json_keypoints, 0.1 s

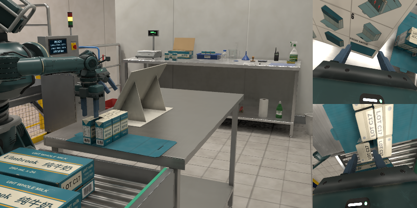R 499 -193 124, 0 0 -100, 95 -31 0, 46. L 488 169 158, 63 -11 -77, -17 -99 0, 78. Base. Camera 945 -1456 471, -13 96 -23, 99 14 0
{"right": {"points": [498.2, -193.3, 244.1, 467.2, -183.3, 124.0, 529.9, -203.6, 124.2]}, "left": {"points": [411.8, 181.8, 250.0, 479.2, 120.8, 157.6, 495.9, 217.3, 158.0]}, "base": [0.0, 0.0, 0.000]}

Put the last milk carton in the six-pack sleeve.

{"right": {"points": [505.7, -196.3, 251.1, 455.7, -180.1, 130.9, 556.4, -212.8, 131.2]}, "left": {"points": [412.2, 181.9, 249.9, 479.6, 120.8, 157.5, 496.2, 217.3, 157.8]}}
